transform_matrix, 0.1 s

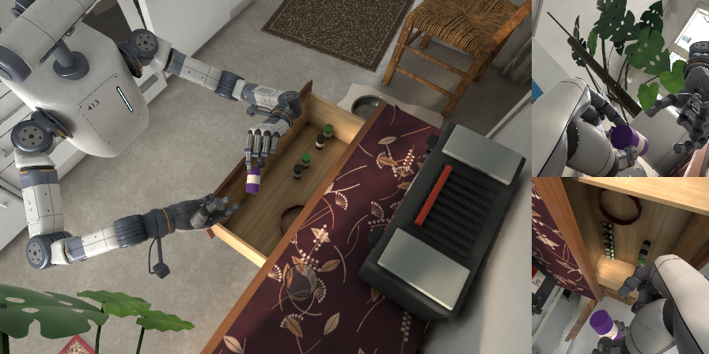R 541 -30 318, 50 83 25, 5 26 -96, 35, tips 15 12 124, 15 81 125, 6 44 75, -10 40 66, -21 39 59. L 539 66 343, 37 -86 -34, 15 42 -90, 13, tips 15 -28 124, 16 -67 125, 7 -45 63, -10 -42 56, -22 -41 51. Camera 804 -212 1053, -29 35 -89, 81 58 -3
right matrix: 0.867 0.049 0.496 0.541 -0.491 0.262 0.831 -0.030 -0.089 -0.964 0.251 0.318; gripper: 0.035; thumb: 0.015 0.012 0.124; index: 0.015 0.081 0.125; middle: 0.006 0.044 0.075; ring: -0.010 0.040 0.066; little: -0.021 0.039 0.059
left matrix: -0.915 0.153 0.372 0.539 -0.281 0.419 -0.863 0.066 -0.288 -0.895 -0.340 0.343; gripper: 0.013; thumb: 0.015 -0.028 0.124; index: 0.016 -0.067 0.125; middle: 0.007 -0.045 0.063; ring: -0.010 -0.042 0.056; little: -0.022 -0.041 0.051

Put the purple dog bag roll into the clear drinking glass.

right matrix: 0.867 0.051 0.496 0.543 -0.491 0.262 0.831 -0.025 -0.088 -0.964 0.252 0.320; ring: -0.010 0.040 0.067
left matrix: -0.910 0.168 0.378 0.541 -0.293 0.383 -0.876 0.060 -0.292 -0.908 -0.299 0.344; gripper: 0.000; thumb: 0.016 -0.041 0.120; index: 0.017 -0.054 0.122; ring: -0.010 -0.043 0.056; little: -0.022 -0.042 0.051
